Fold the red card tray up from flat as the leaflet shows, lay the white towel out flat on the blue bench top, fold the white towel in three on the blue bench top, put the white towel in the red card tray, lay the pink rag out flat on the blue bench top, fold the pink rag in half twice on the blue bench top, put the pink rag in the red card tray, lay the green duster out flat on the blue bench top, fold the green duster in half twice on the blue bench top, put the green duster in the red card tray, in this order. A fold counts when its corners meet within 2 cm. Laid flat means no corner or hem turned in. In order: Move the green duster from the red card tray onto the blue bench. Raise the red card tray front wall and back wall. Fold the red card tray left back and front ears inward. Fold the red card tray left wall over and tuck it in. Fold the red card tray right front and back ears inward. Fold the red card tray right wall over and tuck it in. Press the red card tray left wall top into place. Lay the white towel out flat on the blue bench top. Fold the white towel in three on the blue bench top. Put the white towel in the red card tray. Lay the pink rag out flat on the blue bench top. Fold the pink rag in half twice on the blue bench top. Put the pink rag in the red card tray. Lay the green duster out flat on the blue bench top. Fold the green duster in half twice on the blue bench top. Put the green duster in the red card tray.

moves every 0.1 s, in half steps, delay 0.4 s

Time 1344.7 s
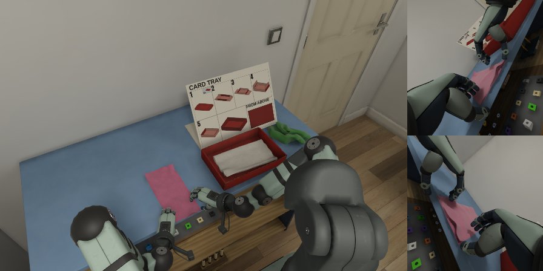C545 R497726379461589525425454547037t513515604i518564605m504565606r489565602e588656384 L473726363498588547503547412039t512486604i518435605m503435605r489434602e444638314

hold
R501500498
hold
hold
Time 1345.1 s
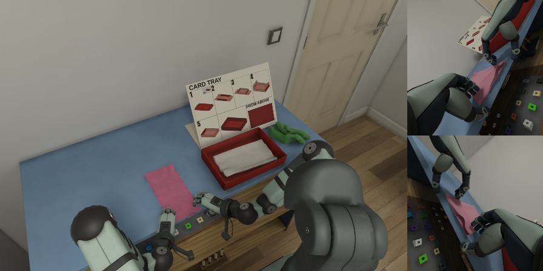C545 R499727378460588525426453547038t512514604i518565605m504565606r489565602e588658384 L474726363498588547503547412039t512486604i518435605m503435605r489434602e444638314

L503500495
hold
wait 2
R501504496t500502500i500499500m500499500r500498500 L498508500t500498500i500501500m500501500r500502500
R501508496t500506499i500497499m500498499r500496500 L498516500t501493499i500504499m500502499r500504500
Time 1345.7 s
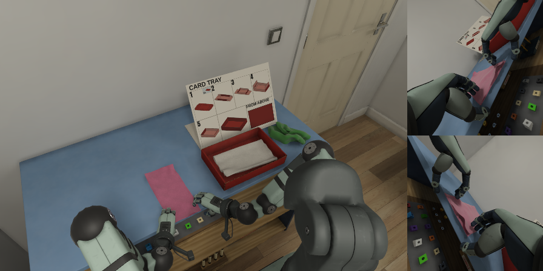C545 R499727378460588525426453547038t512514604i518565605m504565606r489566602e589658384 L474726363498588547503547412039t512486604i518435605m503435605r489434602e444638314

R499508496t500502500i500499500m500498500r500499500 L498514500t500497500i500503500m500503500r500503500
R499506496t500503500i500496500m500495500r500496500 L498508500t500496500m500502500r500504500
R500504498t500502500i500499500m500499500 L500504500t500501500r500501500
R498502499t501508499i500495500m500498500r500495500 L502504500t500497500i500503500m500503500r500504500
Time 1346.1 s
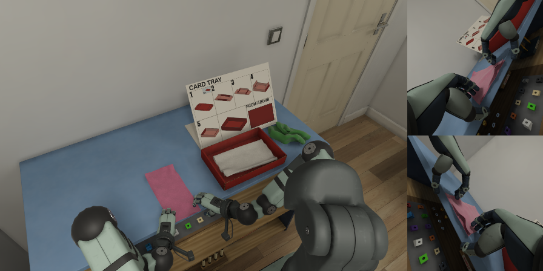C545 R499728378460588525426453547036t513516604i518564605m504565605r489564602e588659384 L473728363498588547503547412036t513485604i518436605m503436605r489436602e444640315

R498500499t500501500i500499500m500497500r500498500 L500502502t500499500i500501500m500501500r500504500
R498498500i500499500m500498500r500498500 L500502502t500494499i500504499m500502499r500504500
Rt500504500i500497500m500497500r500497500 Lt500499500i500502500m500502500r500501500
Rt500499501i500500501m500498500r500499500 Lt500499500i500501500m500500501r500501500
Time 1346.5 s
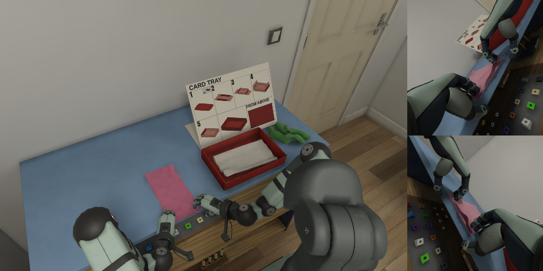C545 R498729378460588525426453547029t513520604i518561605m504562605r489560602e587660384 L473729364498588547503547412031t513482604i518439605m503438605r489439602e444641315

Rt500501500i500500501m500499500r500499500 Lt500494499i500504500m500502500r500502500
Rt500507498i500495499m500496499r500496500 Lt500500501i500501500m500502500r500499500
Rt499500500i500497500m500497500r500501500 Lt500499500m500501500r500501500
Rt500500501i500497500r500500499 Lt500503501i500499500m500499500
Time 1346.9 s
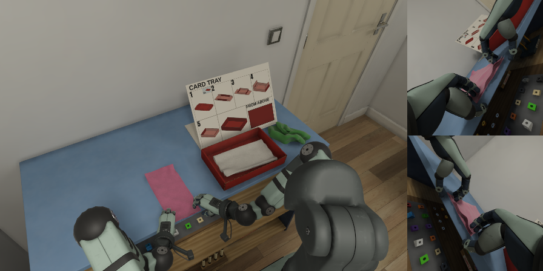C545 R498729378460588525426453547024t513522604i518559605m504560605r489557602e587659384 L473729365498588547503547412026t513479604i518441605m503439605r489442602e444641315

Rt500499501i500499500m500499500r500499500 L501502496t500500501i500503500m500503500
R501502496t500499501i500498500 Lt500498500i500504500m500504500r500502500
Rt500501500i500497500m500496500r500499500 L503502495
R501502496t500505499i500495499m500498500r500496500 L504502493t500497500i500505500m500505500r500502500
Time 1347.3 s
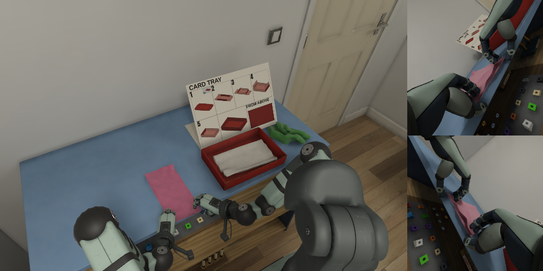C545 R498728378460588525426452547022t513523605i518557606m504558606r489557602e587659384 L473729365498588547503547412025t513478604i518441605m503439605r489444602e444641315

R502502493t500502500i500497500m500499500r500498500 L504502491m500505500
R502500491t500503500i500496500m500496500r500498500 L504502491t500497500i500506500m500505500r500502500
R500500492i500497499m500498499r500498500 L504502493m500506500r500502500
Rt501507498i500494498m500496499r500496500 L504502493t500496499i500504499m500502499r500504500
R500502494t500502500i500496500r500499500 L504502493t499500500i500503499m501502499r500502500
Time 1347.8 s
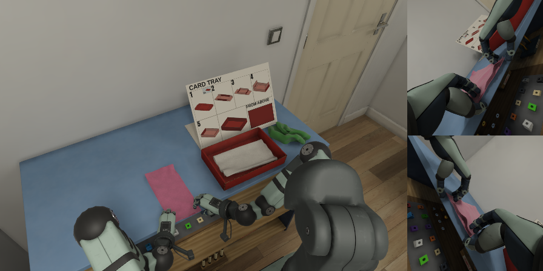C545 R498728378459588525426452547018t513525604i518556606m504557606r489553602e587659384 L474729364498588547503547412020t513475605i518443606m503442605r489446602e444641315

R502500491t500502500i500496500m500495500r500499500 Lt500498500i500505499m501505499r500503500
L503502495
R500500494t500501500i500496499m500496500r500498500 L505500495t500497500i500506500m500505500r500502500
R500500494t500503499i500496499m500499500r500496500 Lm500505500
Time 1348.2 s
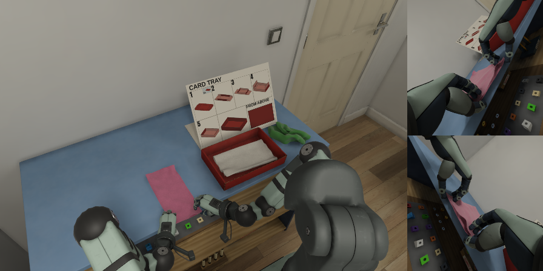C545 R498728377460588525426452547012t513529604i518553605m504555605r489550602e587659384 L474728364498588547503547412014t513472604i518446606m503445605r489449602e444641315

Rt501510497i500493498m500497499r500495500 L503500495t500496499i500503499m500502499r500503500
R500498494t501516494i499490497m500496498 Lt501488496i500508497m500504498r500504500
Rt501516494i499490496m500495498e504504499 L503500495t502482493i499511495m500506497r500504500
R500498494i499491497 L503498495i499510496
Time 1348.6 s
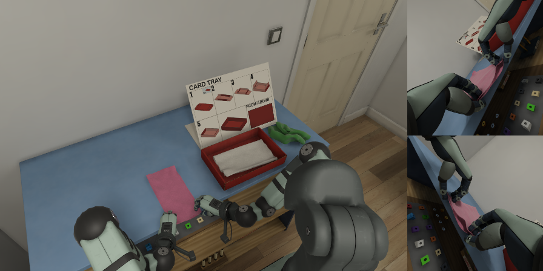C545 R498728376460588525426452547009t513529604i518550605m504551605r489549602e586659384 L475728363498588547503547412009t513471604i518449606m504448605r489451602e445641315

R501496496 L503498495m500504499
Rr500499500
Rt501512495i500490496m500496499 L501498496
R501498498
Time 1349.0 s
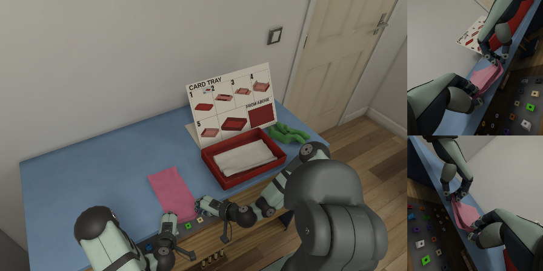C545 R497727375460588525426453547000t513536602i517547605m503550604r489545602e587660384 L475727363498588547503547412000t513464603i517452605m503451604r489455602e445640315

Rr500499500 Li500510497
Ri499490496m500496498 Lr500501500
Rr500499500
Lt502487494m500503499
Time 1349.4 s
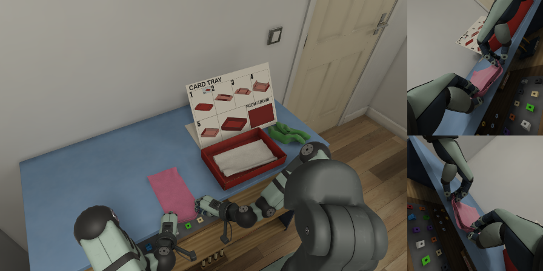C545 R497727375460588525426453547000t513537603i518547605m503549605r489544602e587659384 L475727363498588547503547412000t513464603i517452605m503452604r489455602e445640315

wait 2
R498484500 L500484498i499510496
R497468503 L498468500
R499462504t502511495 L497460505
R498460507 L496458507
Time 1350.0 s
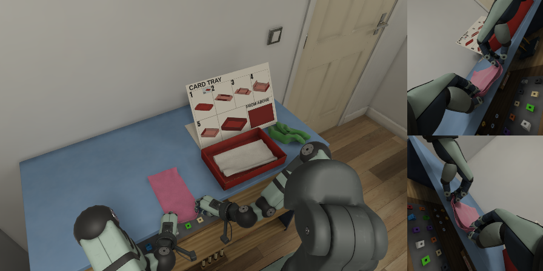C545 R498727375460588525426453547000t513538602i518547605m503547604r489543602e587659384 L475727363498588547503547412000t513464603i518453605m503453604r489456602e445640315

R493458512 L493458512
R487458516 L489460515
R485458522498500499500 L486460520498500499500t502487495
R483456529495500495500 L482458527493500496500
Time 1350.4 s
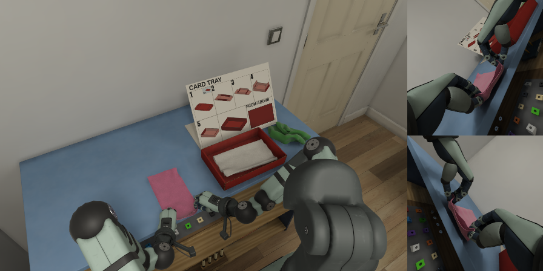C545 R497719377460588525426453547000t513539602i518547605m503545603r489543602e589651384 L474719365498588547503547412000t513463602i517452605m503454604r489456602e447628312

R482460535490500492500e496456491 L480460534490500494500
R479462540488500493500 L479462540488500493500i500511496m500502499r500501500
R478470543485500491500 L478470545485500491500
R477476539483500490500 L475478541483500490500t502487494
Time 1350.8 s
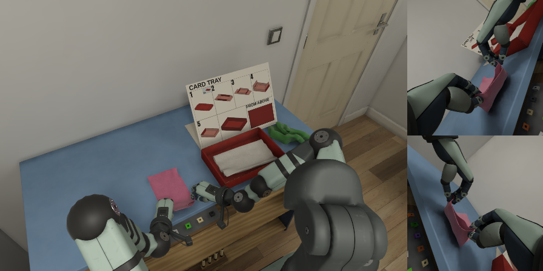C545 R493710382461589523425454548000t513539602i518547605m503545603r489543602e589641382 L472711370500589545503545411000t513463603i517452605m503454604r489456602e454615307

R485486522 L484488525
R495494505497500497500 L493494506496498499500
hold
hold
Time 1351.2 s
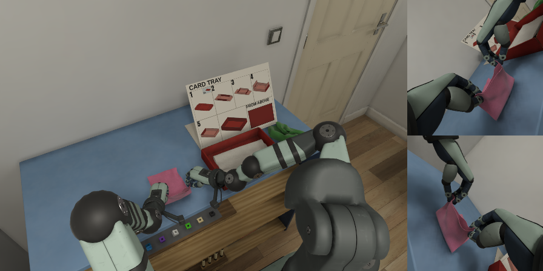C545 R489704391467593513422465552000t512539602i518547605m503545603r489543602e587634380 L467704379506594535506534406000t513463603i518452605m503454604r489457602e458608304

hold
hold
L500500500
R500498498 L500500500
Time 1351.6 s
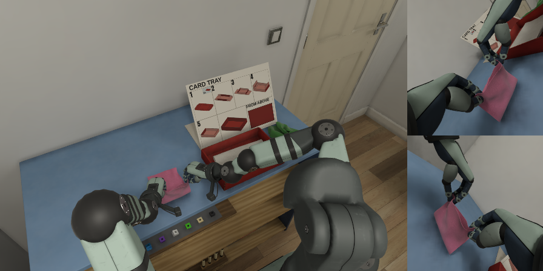C545 R488703392468594511422467553000t512539602i518547605m503545603r489543602e586633380 L466704380506594533507532406000t513462603i518452605m503454604r489457602e459607304

hold
hold
hold
hold
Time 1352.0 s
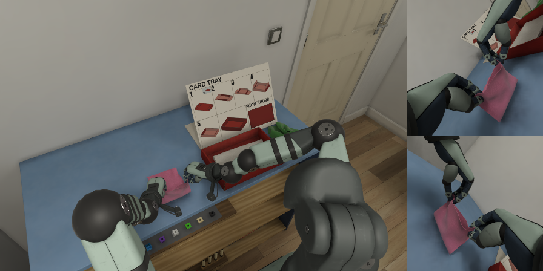C545 R488703392468594511422467553000t512539602i518547605m503545603r489543602e586633380 L466704380506594533507532406000t513462603i518452605m503454604r489457602e459607304

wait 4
R490492519493500496500 L490494519492500494500
R479488538483500490500 L479488538485500489500
R474492546481500488500 L472492546481502488500
R476500545481500488500 L474496546481500488500
R478504545481500488500 L476504545481500488500
R478508543481500490500 L478510545481500490500
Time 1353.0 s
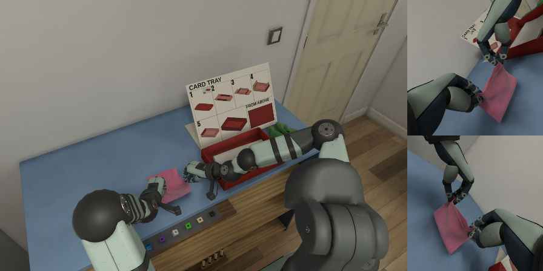C545 R487702395470595508421471554000t512540602i518547605m503545603r489543602e583632380 L464703383509595529508528404000t513462603i518452605m503454604r489457602e459608305

R478516543483502490500 L478518543483500490500
R481518538485502491500 L479524538485500491500
R487512522490500494500 L486516520492500494500
L497504503498500499500
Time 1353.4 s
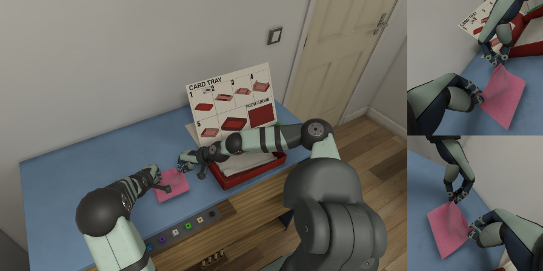C545 R481703405479598493419487557000t512540602i518547605m503545603r489543602e575633379 L459704393518597514509513401000t513462603i519452605m503454604r489457602e458614310

L503496495
hold
hold
hold
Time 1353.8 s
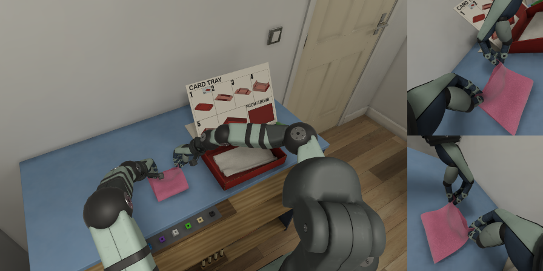C545 R478706412485597483419497558000t512540602i518547605m503545603r489543602e568636379 L455708400523597505509503400000t513462603i519452605m503454604r489457602e456621314

hold
hold
hold
R495514512495500497500 L495512512495500497500
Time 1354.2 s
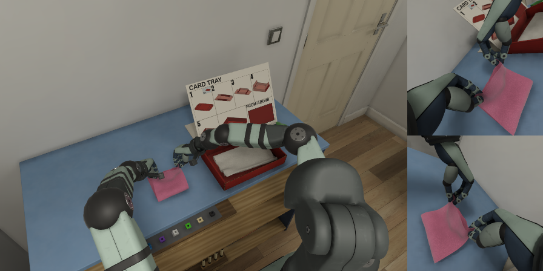C545 R478706411484597484419497558000t512540602i518547605m503545603r489543602e568636379 L456707400523597505509503400000t513462603i519452605m503454604r489457602e456621314

R486532528490500494500 L486528528490500494500
R482544533488500493500 L482540533488500493500
R483544529490500494500 L483542529490500492500
R488542519493500496500 L489540521493500496500
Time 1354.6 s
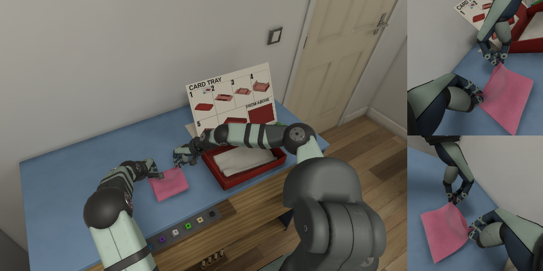C545 R478706411485597483419497558000t512540602i518547605m503545603r489543602e566637379 L455708400523597505509503400000t513462603i519452605m503454604r489457602e456623315

R493538512 L493536514496500499500
R496528507 L496526509
R497518505500500500500 L498520507
R499514502 L497516505
